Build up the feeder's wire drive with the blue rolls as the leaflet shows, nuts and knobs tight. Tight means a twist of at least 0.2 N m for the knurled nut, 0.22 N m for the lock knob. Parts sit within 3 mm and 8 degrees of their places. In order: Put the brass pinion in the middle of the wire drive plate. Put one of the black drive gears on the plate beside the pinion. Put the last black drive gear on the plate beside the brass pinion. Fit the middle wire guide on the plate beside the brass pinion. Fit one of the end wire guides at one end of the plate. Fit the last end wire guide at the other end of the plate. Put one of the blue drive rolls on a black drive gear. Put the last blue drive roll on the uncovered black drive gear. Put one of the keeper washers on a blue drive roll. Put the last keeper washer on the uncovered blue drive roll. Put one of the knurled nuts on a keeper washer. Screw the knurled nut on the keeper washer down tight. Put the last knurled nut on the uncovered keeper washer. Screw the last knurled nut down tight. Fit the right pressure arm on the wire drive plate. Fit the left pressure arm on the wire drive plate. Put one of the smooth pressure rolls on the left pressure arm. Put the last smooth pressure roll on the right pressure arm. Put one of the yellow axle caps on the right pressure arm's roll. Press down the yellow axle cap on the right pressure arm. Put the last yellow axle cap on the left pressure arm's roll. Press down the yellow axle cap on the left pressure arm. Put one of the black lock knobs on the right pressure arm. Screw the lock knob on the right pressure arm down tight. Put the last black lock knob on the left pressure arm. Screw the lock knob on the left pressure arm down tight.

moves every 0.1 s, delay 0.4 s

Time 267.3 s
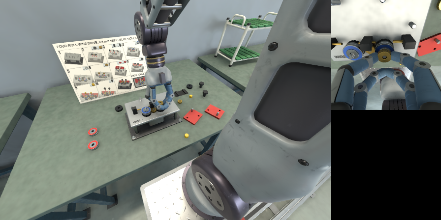C549 R497582329511596474592500540018t517481646i518515646m482504645r482495645e529469278 E476548

R500499500500508500500i498457471
Ri498457471
Ri498457471
Rt502534481i498457471
Ri498457471
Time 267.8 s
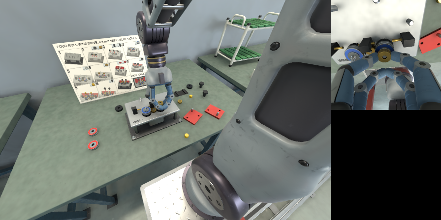C549 R497582329508596473596500530018t517481646i518515646m482504645r482495645e530469277 E476548

Ri497457471
R500499501501502500500i497457471
R500499500501503500500i497457471
R500499500500505500500i497457471
R500500500500507500500i497457471
R500500501500508500500i497457471
R500499500500507500500i497457471
R500499501500505500500i497457471
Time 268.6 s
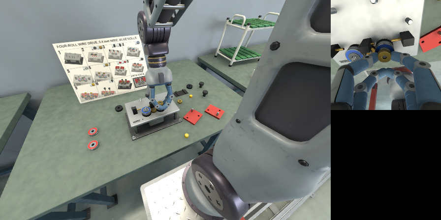C549 R496582329507596473596500526018t517481646i518515646m482504645r482495645e530469277 E476548

Ri497457471
Ri497457471
Ri497457471
Ri497457471
Rt501518492i498476489m500476486r500523486
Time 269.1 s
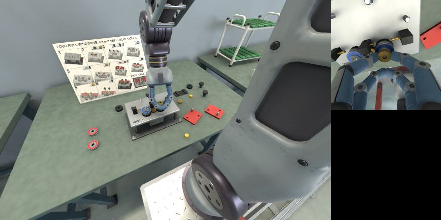C549 R496582329505596472598500518018t517481646i518515646m482504645r482495645e530469277 E476548

Rt500501500i500499500m500499500r500501500
Rt500499500i500500501m500501500r500499500
R500500500i500501500
Rt500501499m500500499
Rt500500499i500501499m500500499r500500499
Rt500496500i500504500m500504500r500496500
Rt501494500i500508500m500510500r500490500
Ri500506500m500513501r500487501
Rt501498500i500502500m500512501r500488501
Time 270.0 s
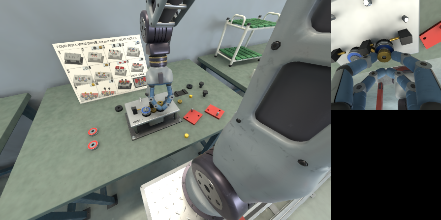C549 R496582329505596472599500517023t517478647i518517646m482507646r482493646e530469277 E476548

Rt501501500
Rt501502500
Rt500503500
Rt500503500
Rt500503500
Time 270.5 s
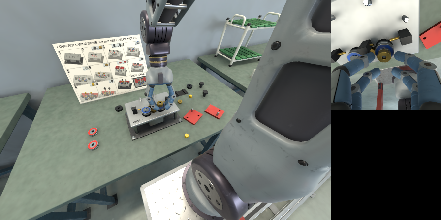C549 R496582329504596472599500516035t518472646i518523646m482520647r482480647e530469277 E476548

hold
hold
hold
hold
R500499500
